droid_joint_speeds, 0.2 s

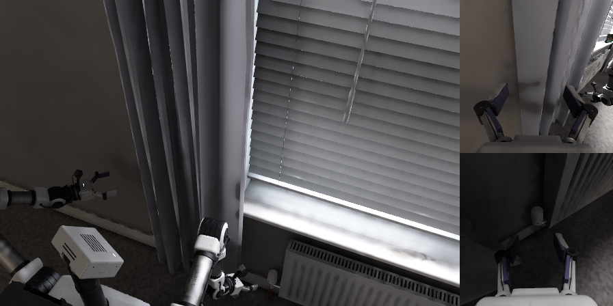R joints 105 -7 118 33 64 10, 554 -312 301, 69 -44 -57, -53 -85 0, 64. L joints 168 59 130 99 -25 5, 536 274 692, 74 -67 -7, -67 -74 -2, 96. Torso joints 158. Camera -379 -598 2021, 66 27 -70, 38 -92 1

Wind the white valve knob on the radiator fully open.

[0.01, 0.00, 0.00, 0.00, -0.01, 0.00, 0.34, 0.03, 0.02, 0.01, 0.01, 0.03, 0.00, 0.00, -0.074]
